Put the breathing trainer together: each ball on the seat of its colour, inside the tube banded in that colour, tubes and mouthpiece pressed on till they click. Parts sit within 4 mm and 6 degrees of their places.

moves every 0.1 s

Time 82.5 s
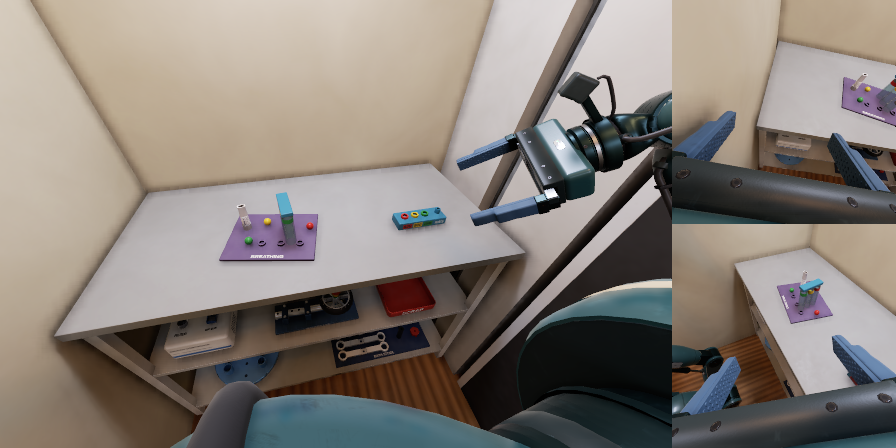C540 R549553333422558523512478597110e617575274 L373564281482556581598503519110e392596196 E480541

hold
R503500492
R507500481
R511500468
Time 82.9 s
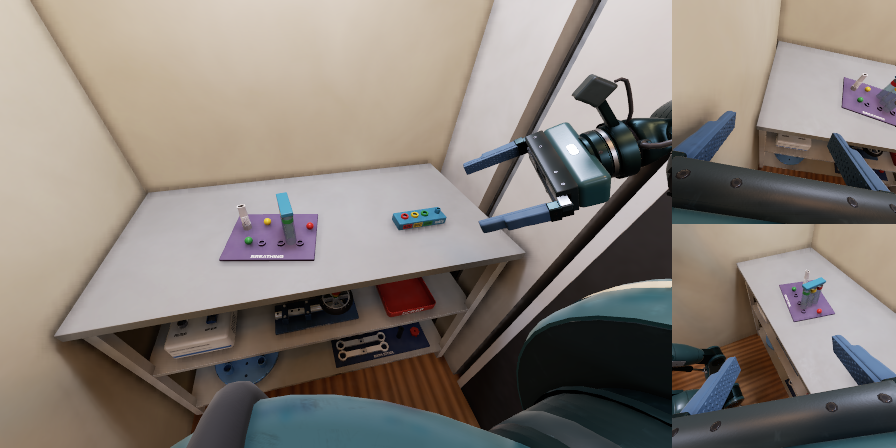C540 R551553327422558523512478597110e616578272 L373564281482556581598503519110e392596196 E480541

R515500458
R515500459e492519479
R511500469e499508478
R506500481e502501484
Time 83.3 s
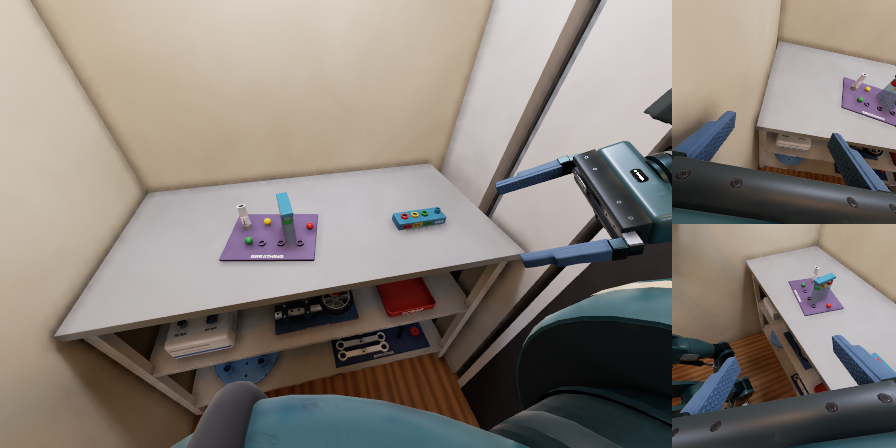C540 R557553312422558524512477597110e613585263 L373564281482556581598503519110e392596196 E480541

hold
hold
hold
R500498500 L500497500
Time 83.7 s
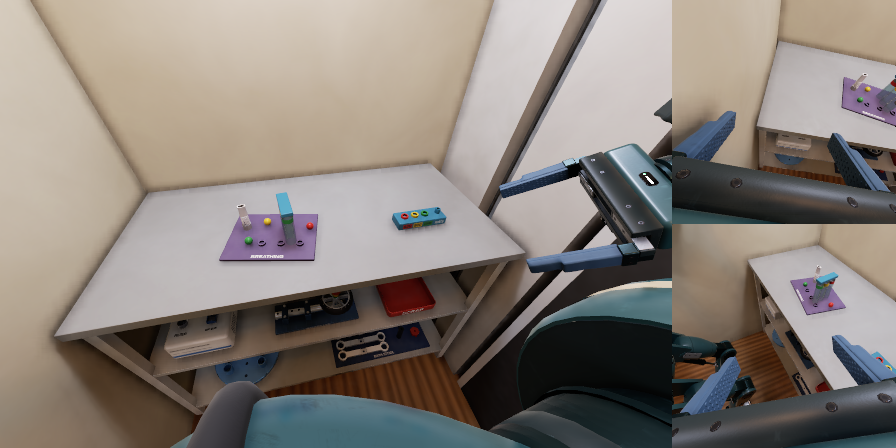C540 R557553311422558523512478597110e613585262 L373564281482556581598503519110e392596196 E480541

R500491500e500491500 L500491500e500491500
R500483500e500482499 L500483500e501483500
R500476500e501476500 L500476500e499477500
R500474500e502475502 L500474500e496475501
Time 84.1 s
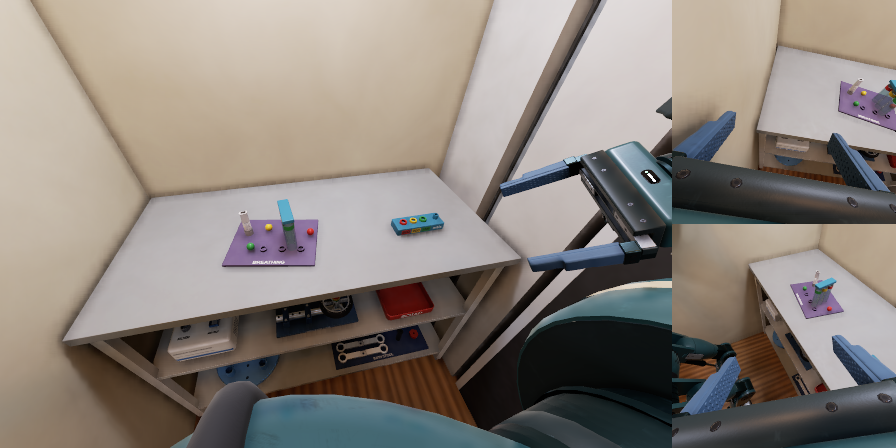C540 R557552311422558523512478597110e614586262 L373563281482556581598503519110e392596196 E480541

R500474500e502476503 L500475500e497476501
R500478500e500479501 L500478500e499479500
R500480500e499480500 L500479500e500479500
R500482500e499481498 L500481500e502481499
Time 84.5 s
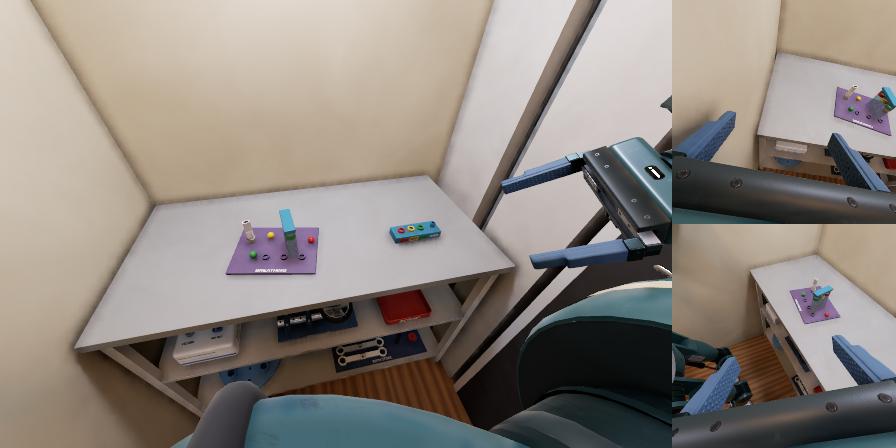C540 R557551311422558523512478597110e614585263 L373563281482556581598503519110e391596196 E480541

R500487500e497485495 L500487500e506485498
hold
hold
hold
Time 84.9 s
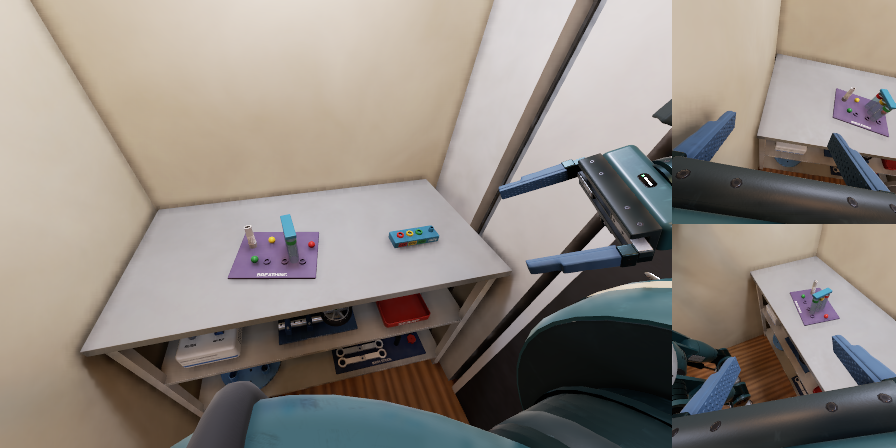C540 R557553311422558523512478597110e613585261 L373565281482556581598503519110e393596196 E480541

hold
hold
B500500499
B503499493
B507498483
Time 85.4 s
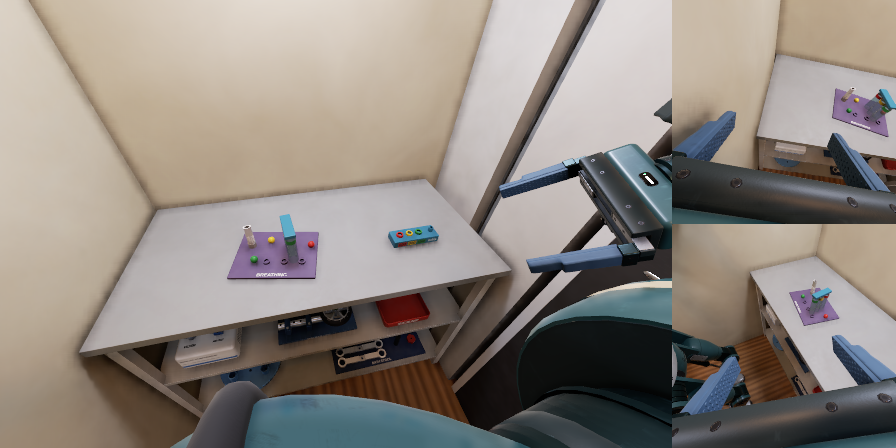C540 R557553311422558523512478597110e614585262 L373564281482556581598503519110e392596196 E480541

B511497471
B515497460
B519495451
B522494442
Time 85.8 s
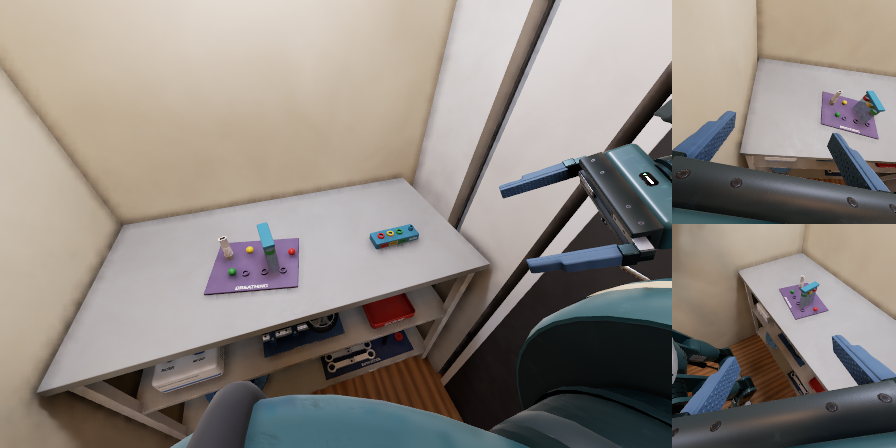C540 R557553311422558523512478597110e614585262 L373564281482556581598503519110e392596196 E480541

B525493435
B527492428
B529492424
B530491420
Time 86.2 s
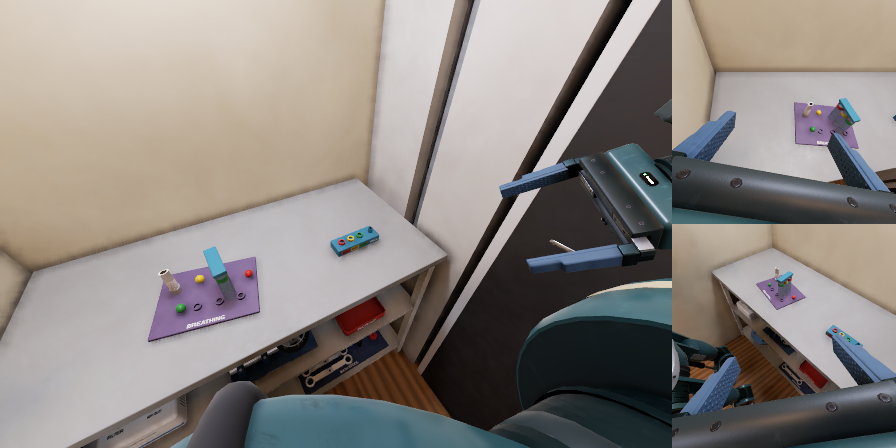C540 R557553311422558523512478597110e614585262 L373564281482556581598503519110e392596196 E480541

B530491419
B530491418
B530491420
B529491423
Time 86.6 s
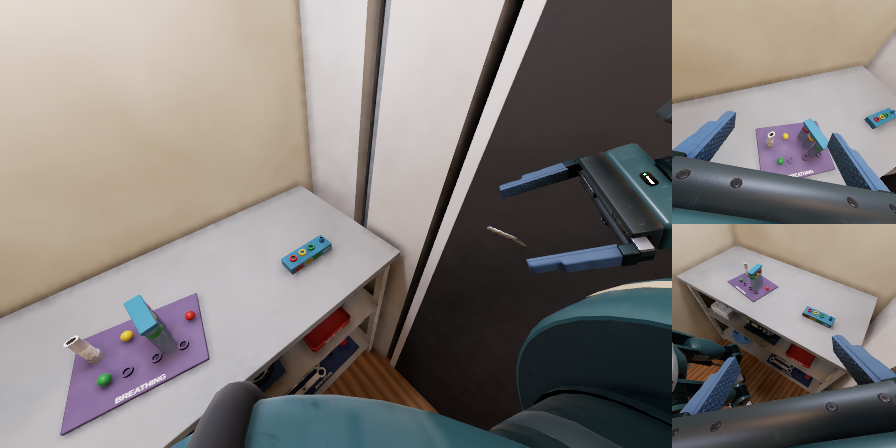C540 R557553311422558523512478597110e614585262 L373564281482556581598503519110e392596196 E480541

B527492428
B525493435
B522494442
B518495450
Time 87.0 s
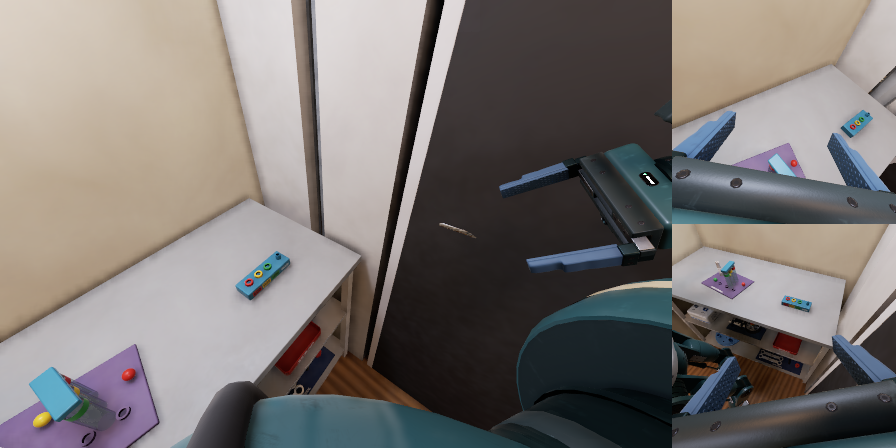C540 R557553311422558523512478597110e614585261 L373564281482556581598503519110e392596196 E480541

B515496460
B511497471
B507499481
hold
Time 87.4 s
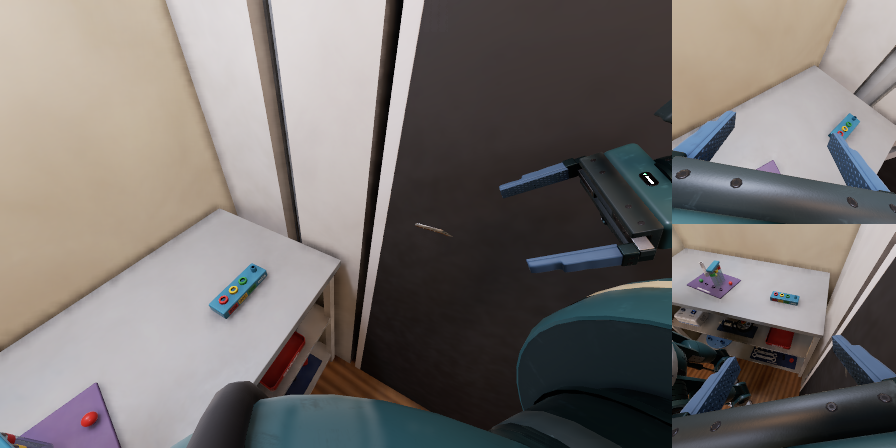C540 R557553311422558523512478597110e613585261 L373564281482556581598504519110e392596195 E480541

hold
hold
hold
hold
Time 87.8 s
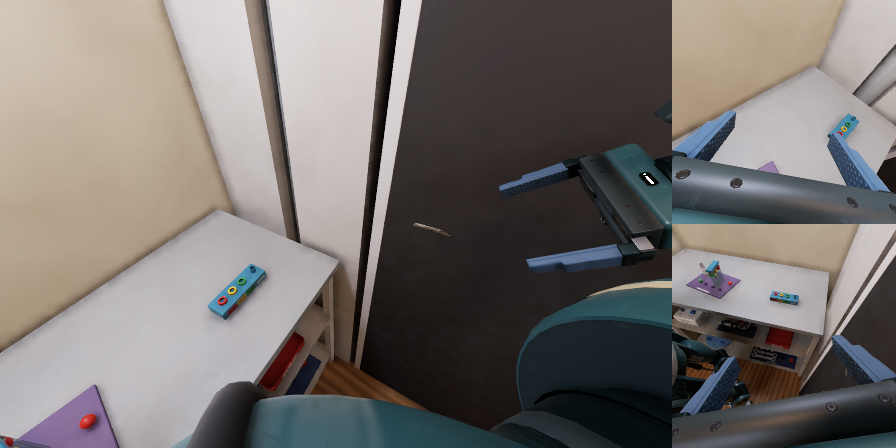C540 R557553311422558523512478597110e613585262 L373564281482556581598503519110e392596196 E480541

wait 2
E508502
E530509
E563518
E596528
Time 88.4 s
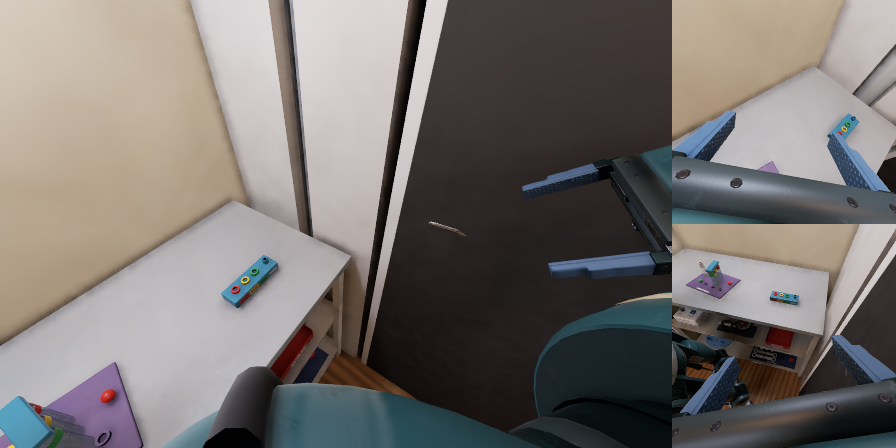C542 R565552305425558531522478595110e616585250 L379564294490556582599503509110e390595207 E486543

E622535
E634538
E630537
E610531
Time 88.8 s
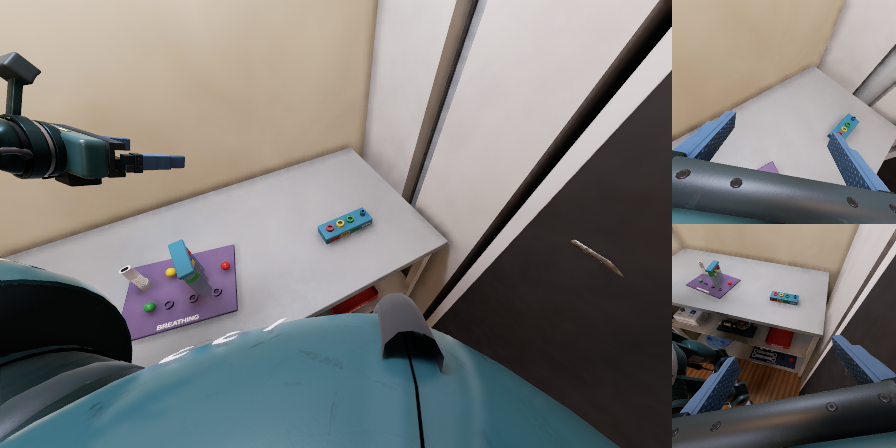C550 R594549263450558565567478571110e610582190 L428561348533556576591503458110e393592267 E516551

E576522
hold
hold
hold
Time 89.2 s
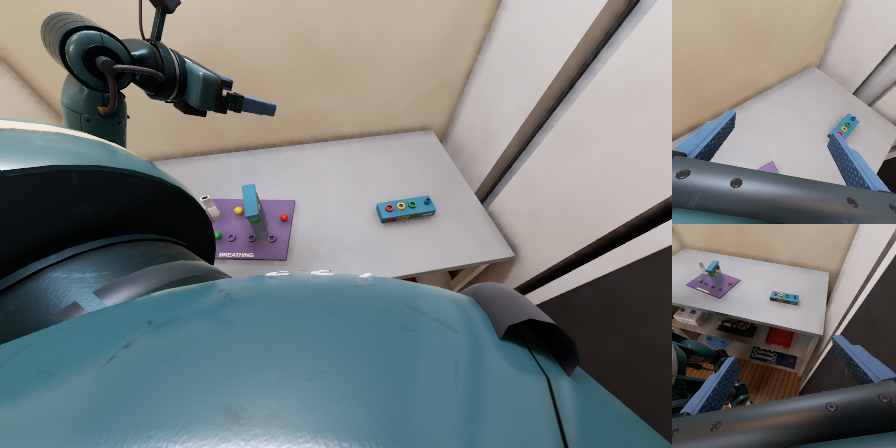C555 R599548239469558575583478552110e596580164 L460559363552556565577503436110e406591294 E531555

hold
hold
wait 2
L496504499498497500460
L492509498495493500460
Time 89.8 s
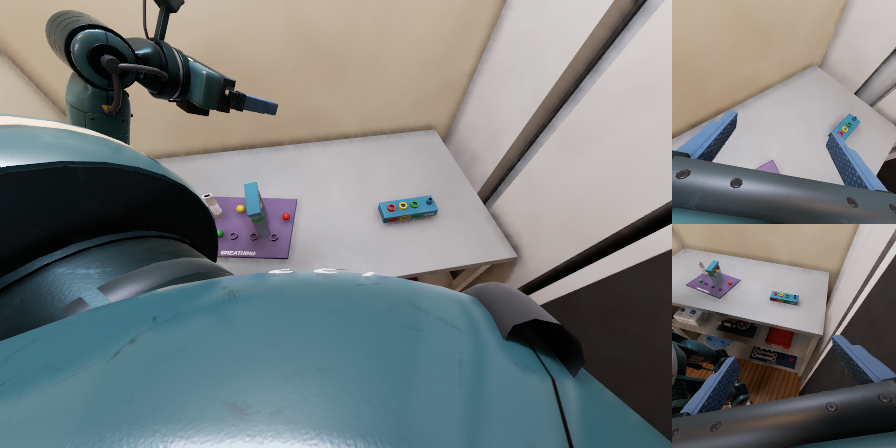C555 R599548238469558575583478551110e596580163 L460561363550557565578502438102e406591294 E532556

L487514496492489500460
L484516495490486500460
L483518494489485500460
L484519494489485500461
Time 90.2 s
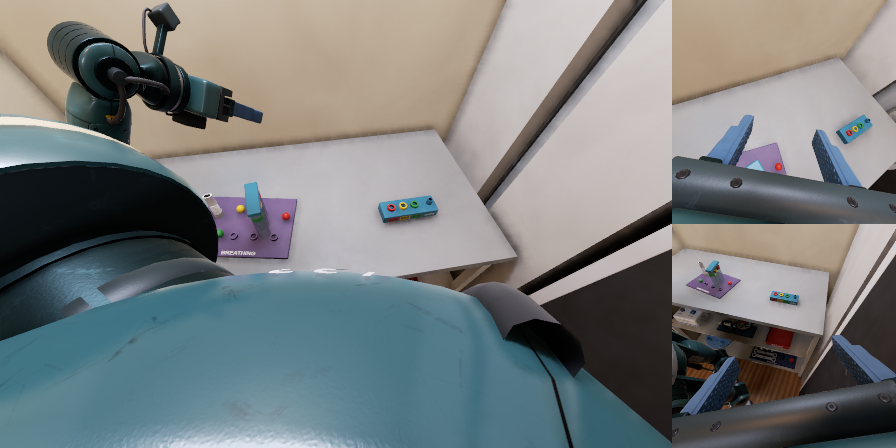C555 R599548238469558575583478551110e596580163 L453568361537567565589494455066e405592291 E532556

L484520493489485500500e492497491
L484520493489485500500e485491489
L484520493489485500500e483487489
L484520493489485500500e484486490
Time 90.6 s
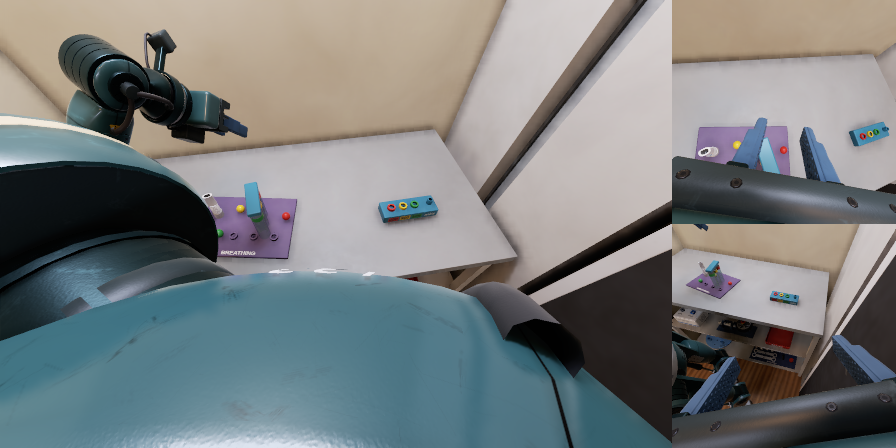C555 R599548238469558575583478551110e596580163 L447576358524577560597488477041e400589287 E532556

L485521492489484500500e484486490
L485521491489484501500e484486491
L484522491490484502500e485485491
L484523491490484502500e486485492
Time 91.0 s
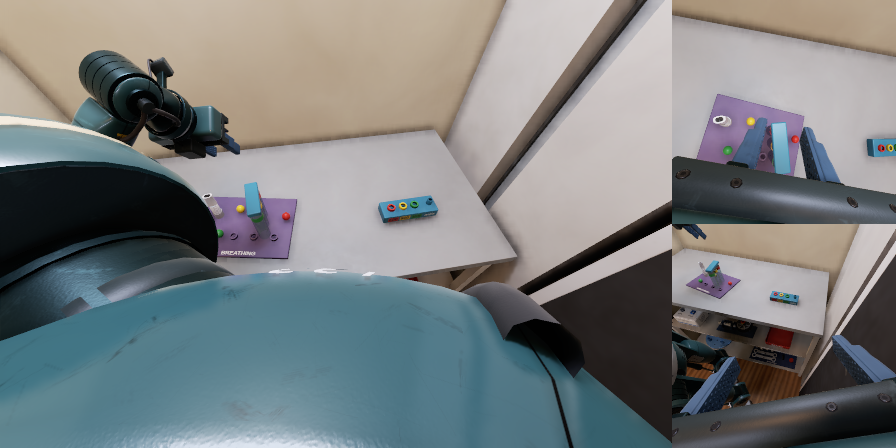C555 R599548238469558575583478551110e596580163 L440585354510585551599488502041e394583282 E532556

L484523490490484502500e486484493
L485523489490484503500e487484495
L486524489491484503500e488484497
L486524490491485503500e489483498
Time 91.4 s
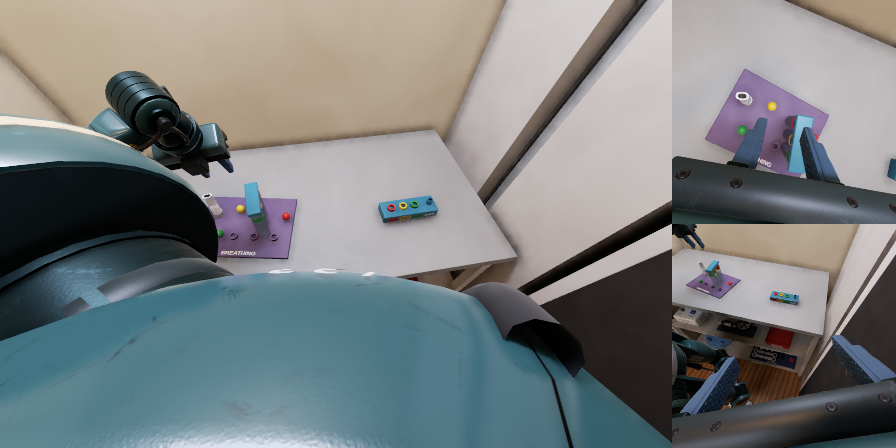C555 R599548238469558575583478551110e596580163 L434595350496592540596493527041e388577280 E532556

L487523490491485502500e490483500
L488520490491486502500e491484502
L491516492493489502500e495490503
L494511494495492501500e498496502
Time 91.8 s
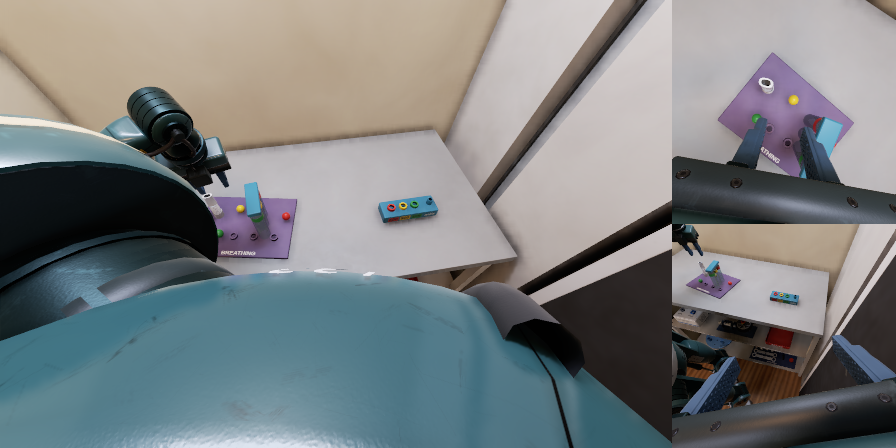C555 R599548238469558575583478551110e596580163 L429603346487595527590500544041e385571280 E532556

hold
L499502499
hold
hold
L500502501499496499500
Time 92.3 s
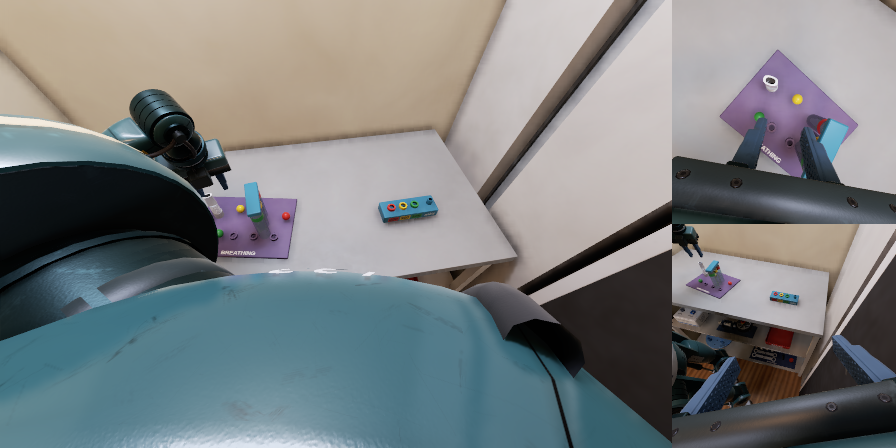C555 R599548238469558575583478551110e596580163 L429604346487596526589500546041e385570280 E532556

L500504503497492499500e498492510
L500507505495489498500e497487515
L500509506494486496500e499491514
L501510506494484495500e501497512
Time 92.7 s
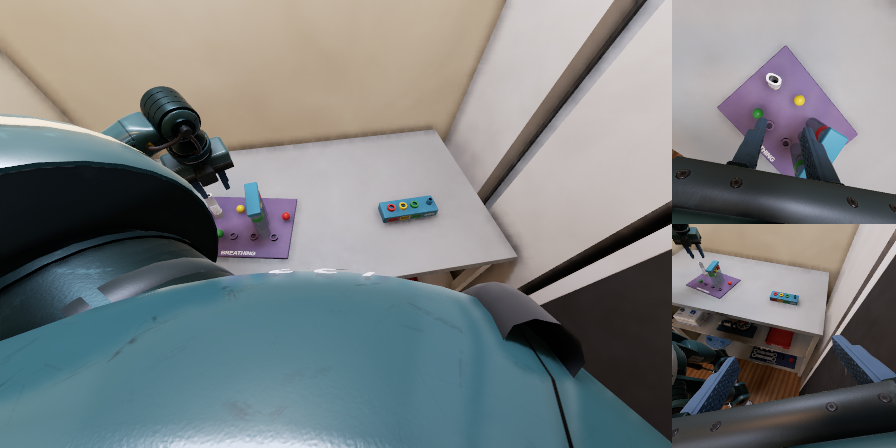C555 R599548238469558575583478551110e596580163 L429607348487598518581500559041e384567285 E532556

L501510506495484495500
L501511506495484495500
L501511506495484495500
L501510507495484495500
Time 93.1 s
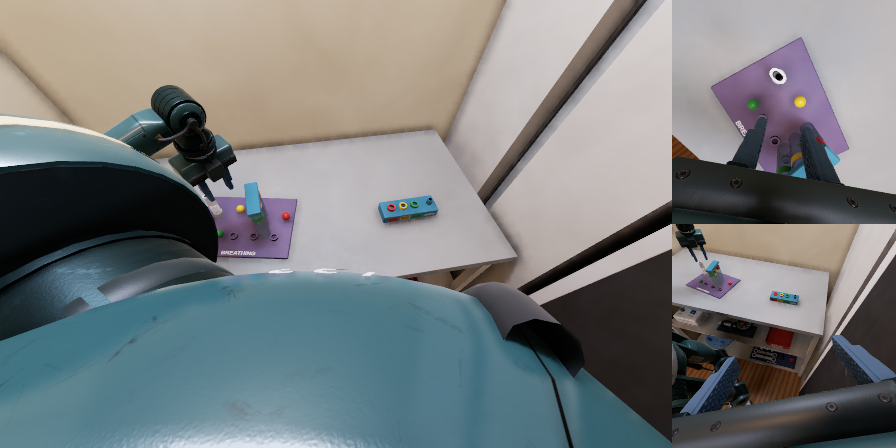C555 R599548238469558575583478551110e596580163 L429612350491599507564500577041e386568290 E532556

L501510507496484494500
L501510507496484493500
L502510507496484493500
L502510508497484493500
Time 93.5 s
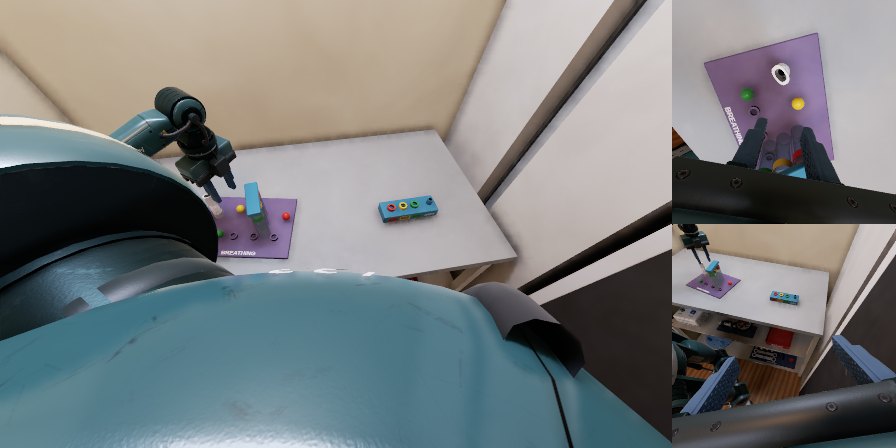C555 R599548238469558575583478551110e596580163 L430616353500600500544500590041e388571292 E532556

L502510508498484493500
L502510508498484493500
L502510508498484493500
L502509508499484493500
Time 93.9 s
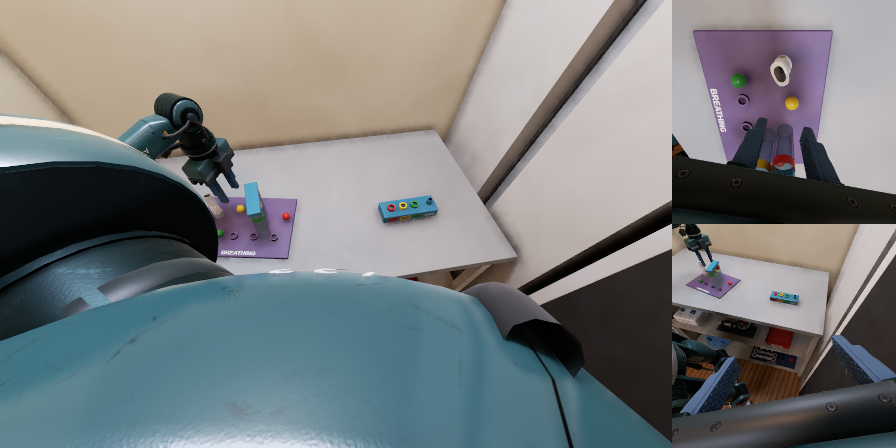C555 R599548238469558575583478551110e596580163 L431620357511599497522500598041e391575292 E532556

L502508507499486494500
L501507506499489495500
L501505504500493497500
L501502502500496498500
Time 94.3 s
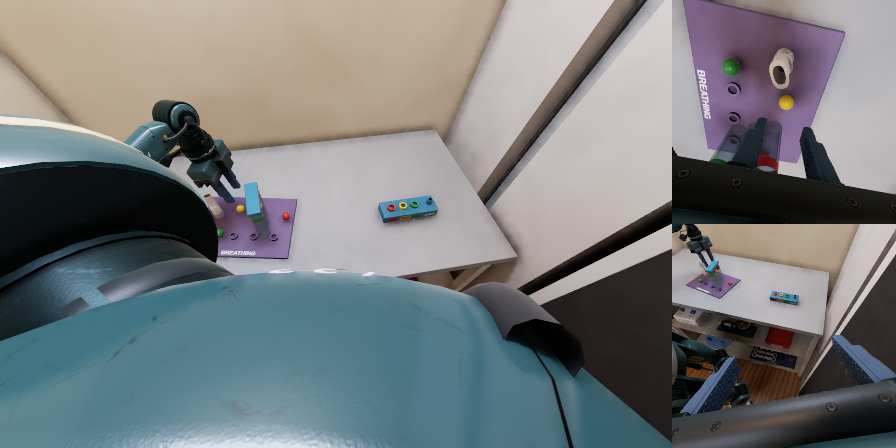C555 R599548238469558575583478551110e596580163 L431623359519598498506500600041e393578291 E532556

hold
hold
hold
L498512499
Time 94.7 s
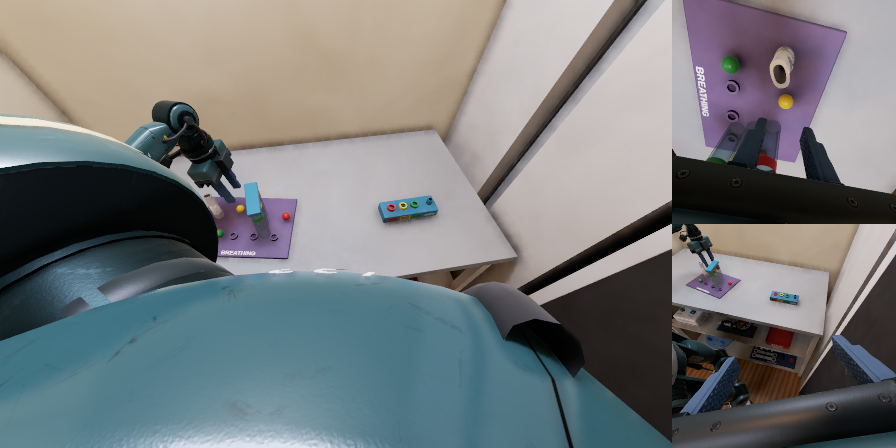C555 R599548238469558575583478551110e596580163 L431623359519598499504500600041e393579291 E532556

L496524499
L497532499501500500500
L499532500
L501527499
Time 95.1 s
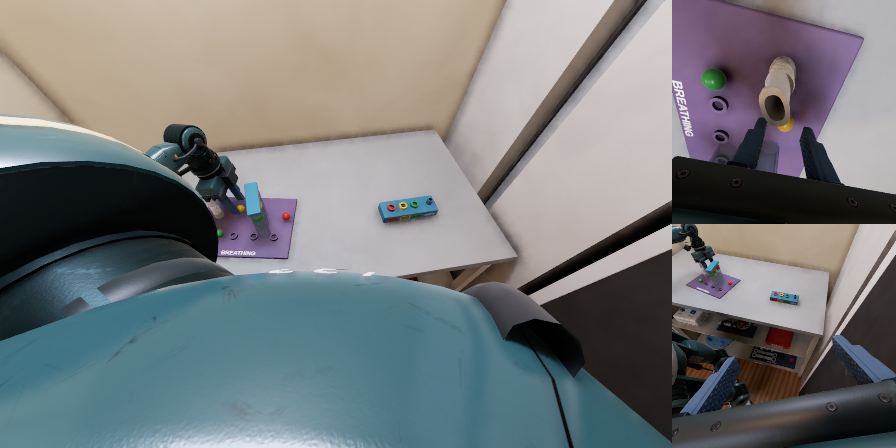C555 R599548238469558575583478551110e596580163 L430636359519598499504500600041e394582289 E532556

L502518500500500501473
L501510500
L501504500500500500500
hold
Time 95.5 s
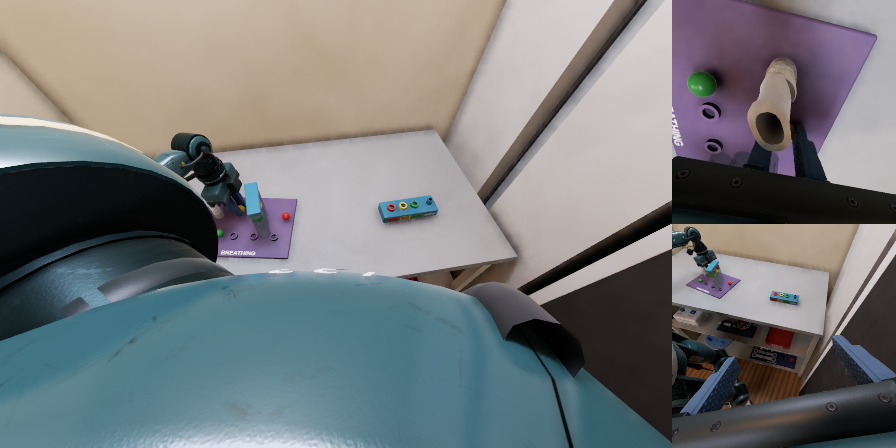C555 R599548238469558575583478551110e596580163 L431640359519598499504500600022e396583289 E532556

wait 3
L500500500500500500490
hold
hold
L499489500500502500500
L499479502501504501500
L503474509501509503500
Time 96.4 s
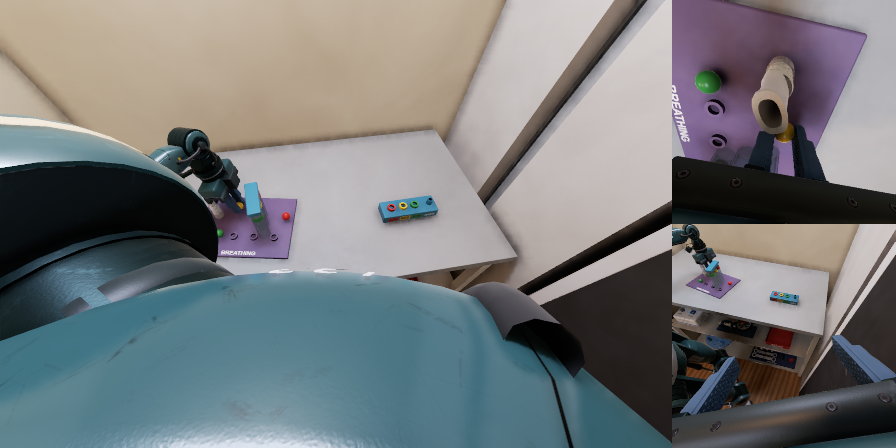C555 R599548238469558575583478551110e596580163 L431636359518598499507499600021e394581289 E532556

L509477516501514504500
L516483525501517504500
L520490530502518504500
L522494533503518504500
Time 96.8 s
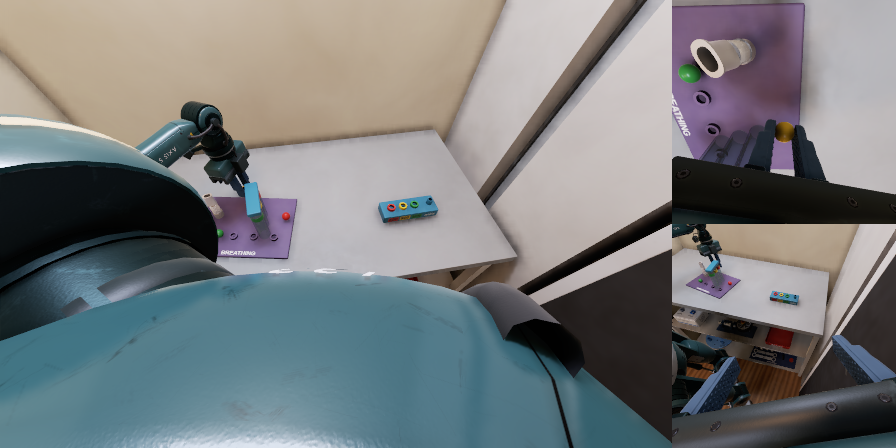C555 R599548238469558575583478551110e596580163 L437629369512599497530499595021e397576303 E532556

L523496533503518504500
L527497530503518504500
L532497526504518503500
L536497519504518503500
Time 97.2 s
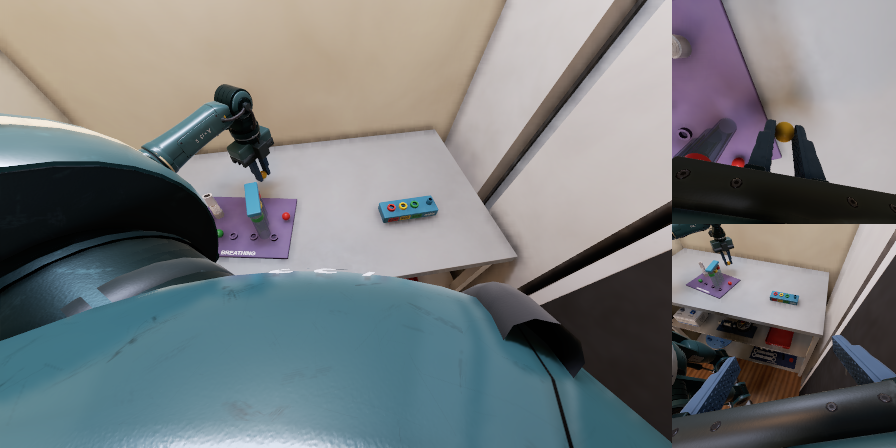C555 R599548238469558575583478551110e596580163 L448627381506600499554498584021e409576316 E532556

L539498512504518503500
L540499506505518503500
L540499502505518502500
L541499498504518502500
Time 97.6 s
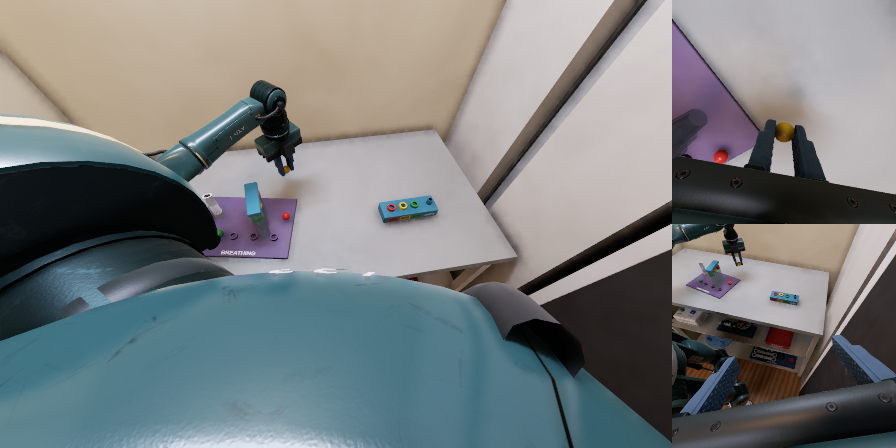C555 R599548238469558575583478551110e596580163 L465627384502600505575496566021e419578322 E532556

L541499495504518502500
L540500492505518502500e520508504
L540500490505518501500
L540501488504518500500
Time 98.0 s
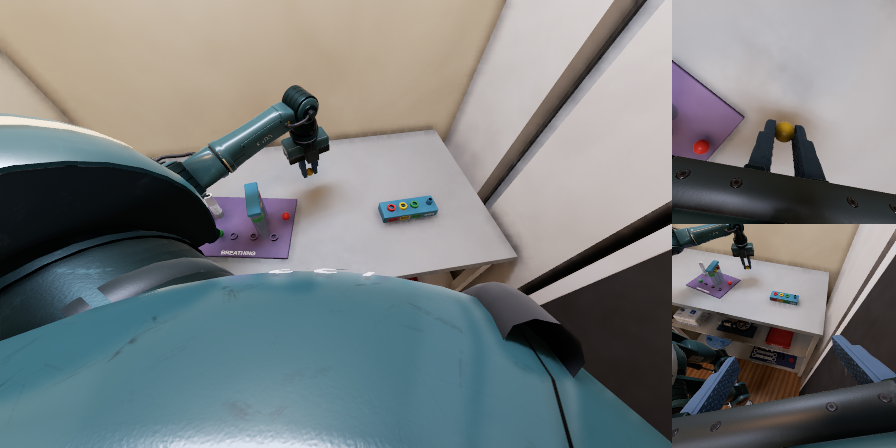C555 R599548238469558575583478551110e596580163 L482626381501599511590495544021e428581324 E532556

L540500488505518500500
L539500488505518500500
L539500488505518500500
L540500487505518500500
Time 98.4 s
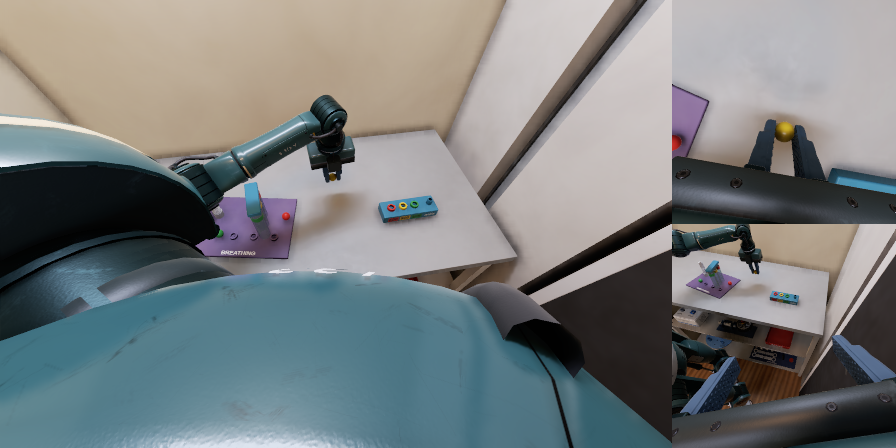C555 R599548238469558575583478551110e596580163 L499627376504598517598493518021e435583325 E532556

L540500487505518500500
L540501487504518499500
L540500487504518498500
L540500487505518498500
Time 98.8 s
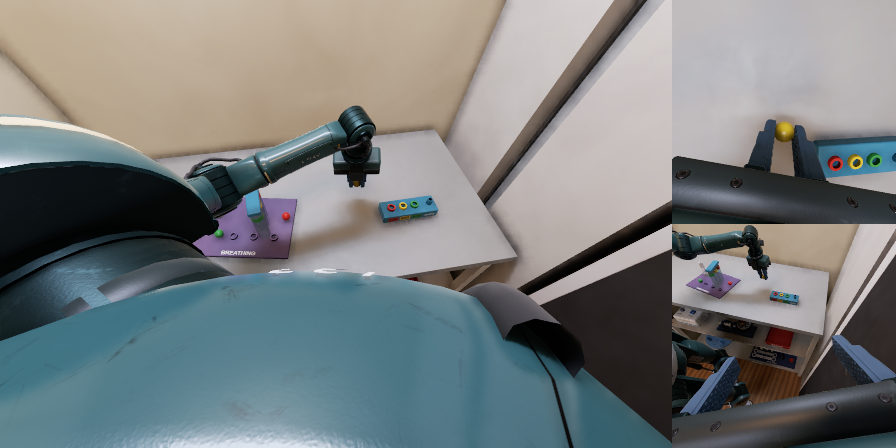C555 R599548238469558575583478551110e596580163 L516627371510597522599492491021e443584326 E532556

L541500487505518498500
L541501487504518498500
L541500487504518497500
L539500487504517497500
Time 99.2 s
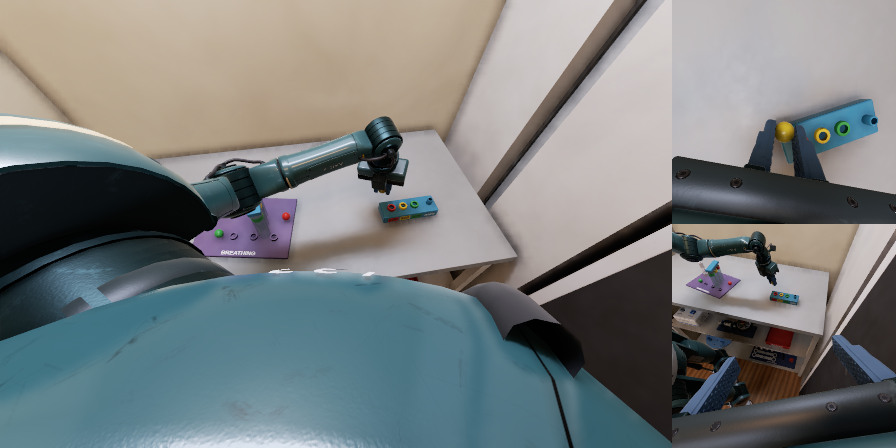C555 R599548238469558575583478551110e596580163 L533627365519595525593490465021e452585327 E532556

L536499487504516497500
L528500490503513498500
L519500493502509499500
L510500497501504499500
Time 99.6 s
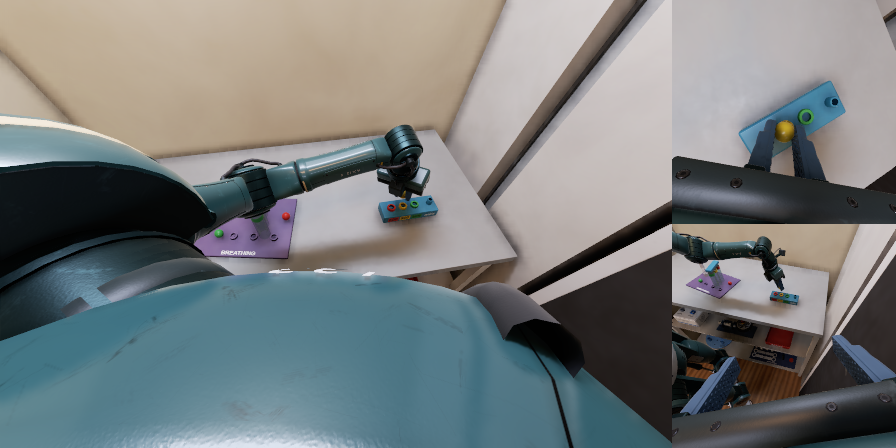C555 R599548238469558575583478551110e596580163 L545627361526593525585490448021e459585326 E532556

hold
hold
hold
L500508498
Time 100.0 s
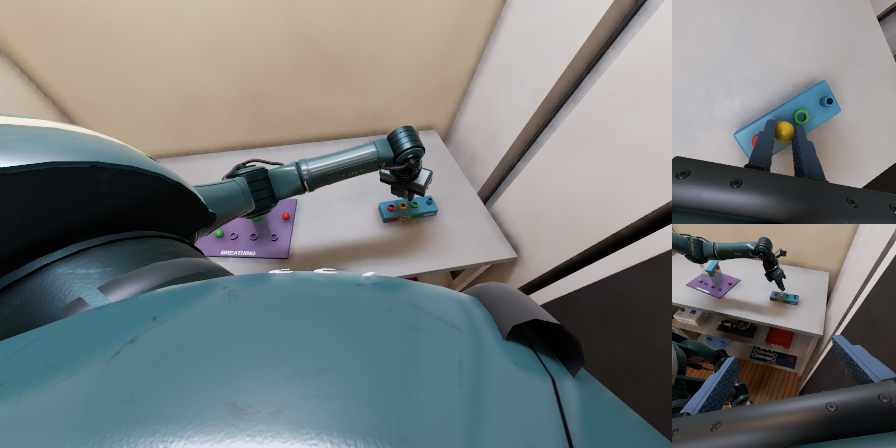C555 R599548238469558575583478551110e596580163 L546627361527593525584490447021e460585326 E532556

L501516496e502508493
L501518496
L500514499500500500514
L499509500500500500511
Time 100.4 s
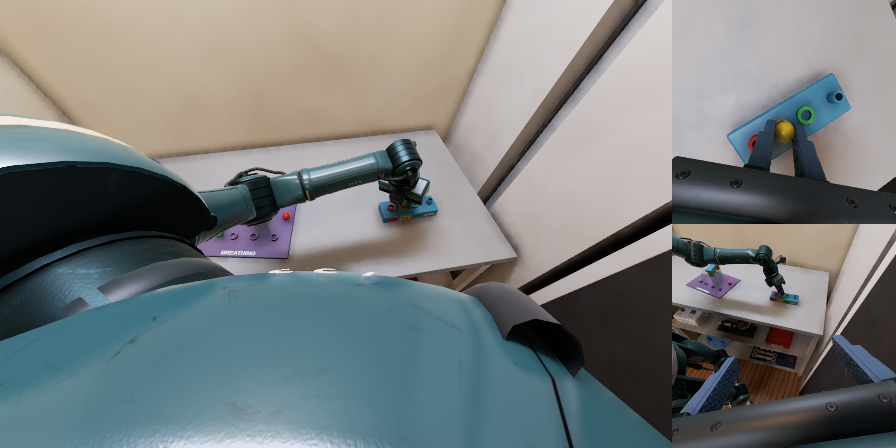C555 R599548238469558575583478551110e596580163 L547634359527593525584490447026e460587324 E532556

L500504500
hold
hold
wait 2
L498490499499502501500
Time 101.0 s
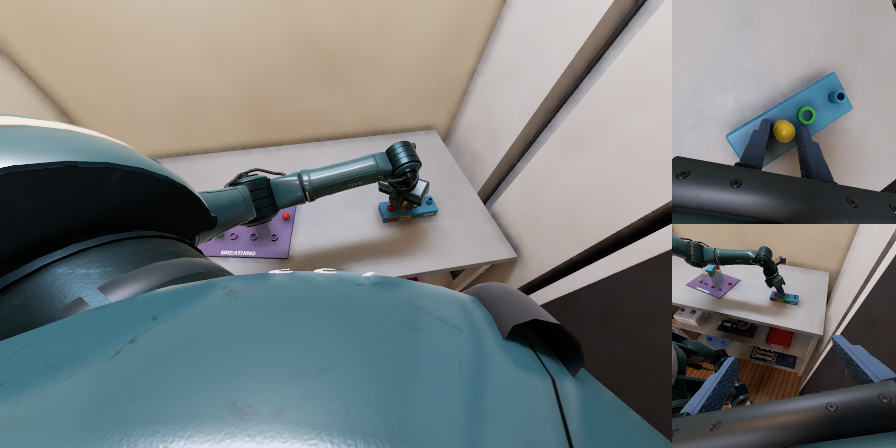C555 R599548238469558575583478551110e596580163 L547634359527593525584490447032e460588324 E532556

L492482498498503502508
L476483497496507504500
L459491495494511506500
L449495495493512507500
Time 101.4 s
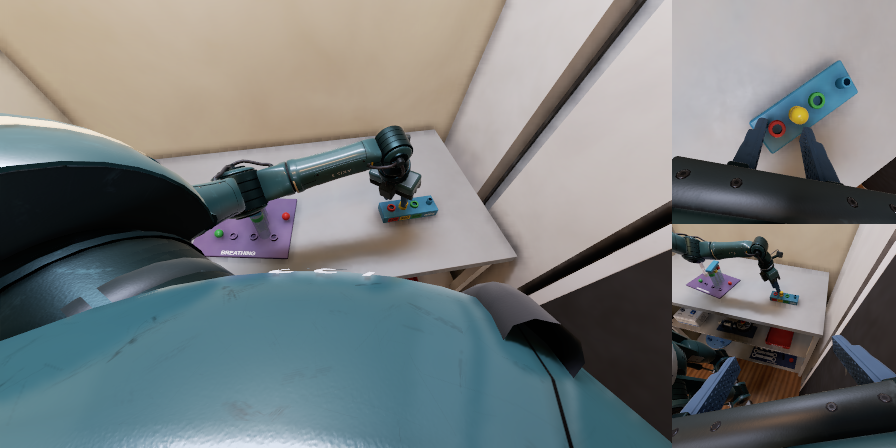C555 R599548238469558575583478551110e596580163 L537628358524596517579491439040e452585327 E532556

L447496495493513508500
L446497495494514509500
L445498495494514509500
L445497495494513509500
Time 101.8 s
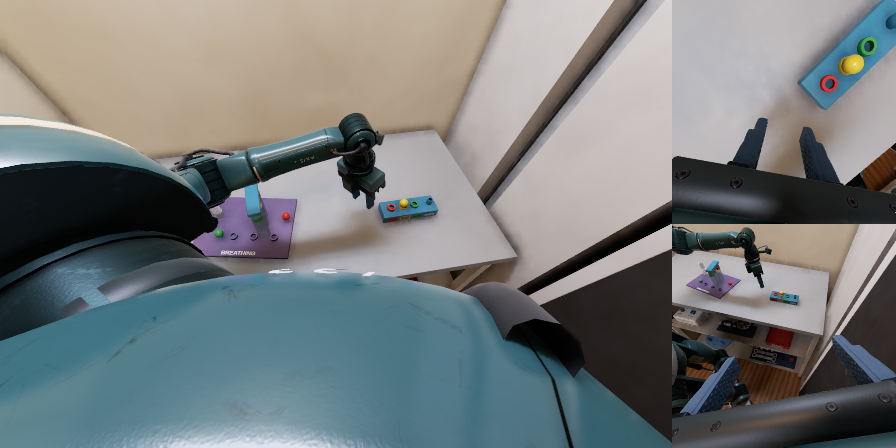C555 R599548238469558575583478551110e596580163 L515627356515599505567494426040e436580328 E532556

L445497495494513509500
L445497495495513510500
L445497496496513510500
L445497497496513510500
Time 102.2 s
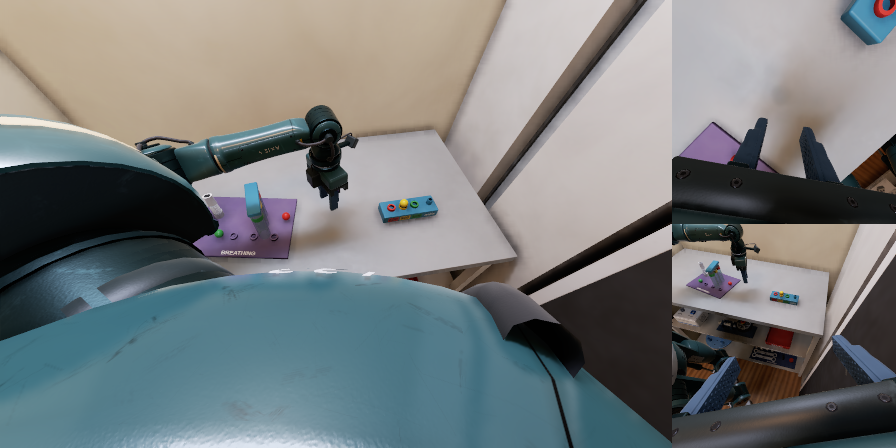C555 R599548238469558575583478551110e596580163 L492625354502600497552497415040e421573327 E532556

L446497497496513510500
L448497497497513510500
L452497497498512509500
L463497498498509507500
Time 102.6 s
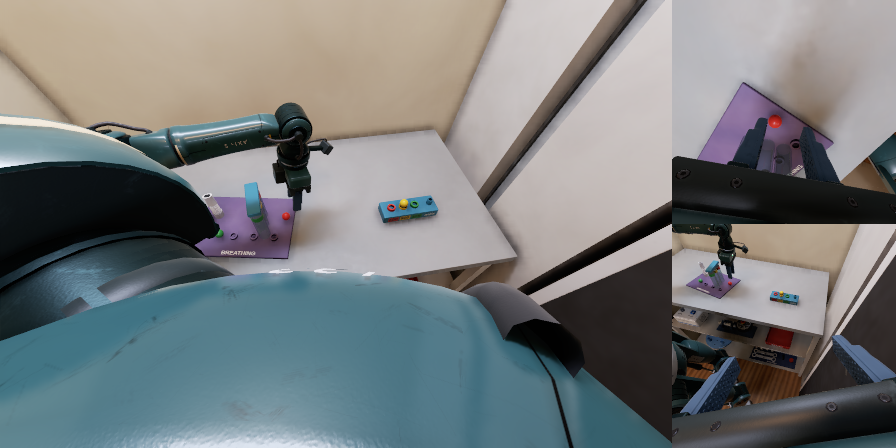C555 R599548238469558575583478551110e596580163 L470624353487599495535500406040e409564324 E532556

L475498499499506505500
L487499500
L496500500500501501500
hold
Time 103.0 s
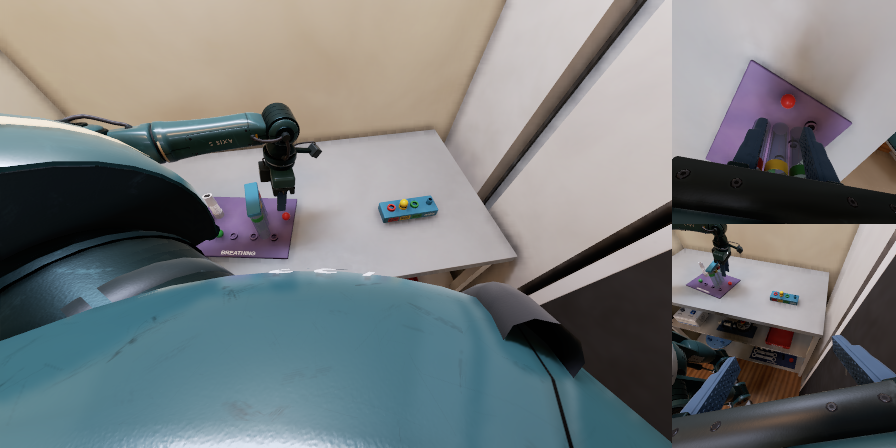C555 R599548238469558575583478551110e596580163 L463623353482598495530500405040e405561323 E532556

L501500500
L501502500
L503512500
L505523501
